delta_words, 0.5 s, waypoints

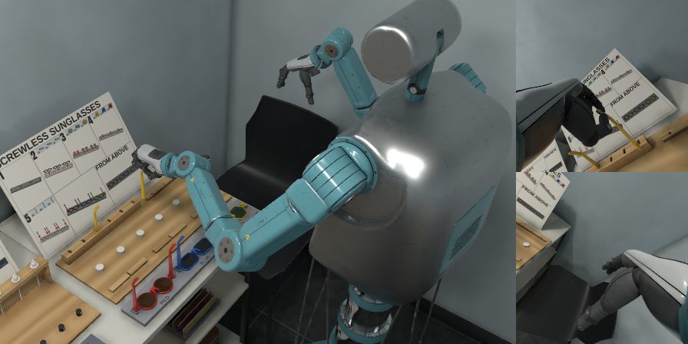R 172 955 1481, 0 100 0, -72 0 69, 96, tips 15 -12 123, 21 106 124, 4 106 125. L -248 1088 1253, -41 87 27, 75 49 -45, 0, tips 18 -36 106, 19 -54 108, 6 -45 63. Base. Camera 1264, 4 65 76, 100 -7 0

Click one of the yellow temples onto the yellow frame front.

R right 0 L right 188 down 2 near 62 tipleft 1 open 1t501497499i500504498m500500500 B500500500
